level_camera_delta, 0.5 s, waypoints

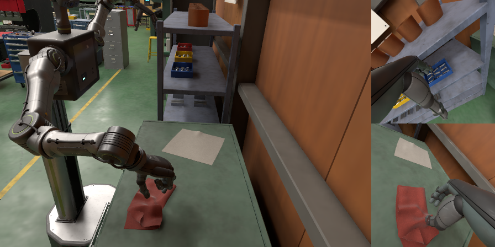R -72 550 578, 0 100 0, 81 0 59, 37, tips 18 29 148, 28 83 149, 7 83 149, -12 48 79, -25 46 71. L -248 209 1698, 0 100 0, -100 0 2, 114, tips 18 13 147, 25 -124 148, 5 -125 149, -15 -125 145, -33 -123 122. Camera 1707, 2 47 88, 100 -5 0

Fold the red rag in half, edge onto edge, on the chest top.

R491506488500490500499t500500500i500500500m500500500r500500500l500500500 L500500500500500500500t500500500
